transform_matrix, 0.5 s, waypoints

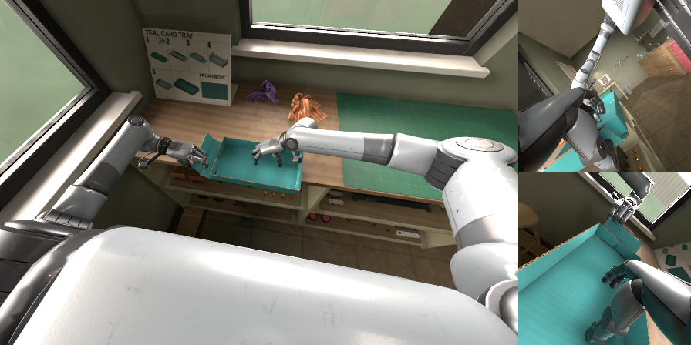R 512 45 818, 1 1 -100, 3 100 1, 83, tips 17 -4 123, 28 95 125, 6 96 124, -17 97 121. L 424 286 854, 0 -57 -82, 1 82 -57, 30, tips 17 -14 108, 27 -77 109, 6 -44 75, -13 -41 67. Base. Head 10 60. Camera 114 12 1422, 49 9 -87, 17 -98 0
right matrix: -0.999 0.034 0.007 0.512 0.034 0.999 0.012 0.045 -0.007 0.012 -1.000 0.818; gripper: 0.083; thumb: 0.017 -0.004 0.123; index: 0.028 0.095 0.125; middle: 0.006 0.096 0.124; ring: -0.017 0.097 0.121
left matrix: -1.000 0.013 -0.005 0.424 0.013 0.820 -0.572 0.286 -0.003 -0.572 -0.820 0.854; gripper: 0.030; thumb: 0.017 -0.014 0.108; index: 0.027 -0.077 0.109; middle: 0.006 -0.044 0.075; ring: -0.013 -0.041 0.067
base: 0.000 0.000 0.000
head: 0.175 1.048

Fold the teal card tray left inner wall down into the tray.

right matrix: -0.999 0.034 -0.002 0.512 0.034 0.999 0.001 0.043 0.002 0.001 -1.000 0.809; gripper: 0.081; thumb: 0.017 -0.002 0.124; index: 0.028 0.096 0.125; middle: 0.006 0.096 0.125
left matrix: -1.000 0.012 -0.006 0.425 0.013 0.820 -0.572 0.270 -0.002 -0.572 -0.820 0.871; gripper: 0.029; thumb: 0.017 -0.015 0.108; index: 0.027 -0.078 0.109
head: 0.172 1.046
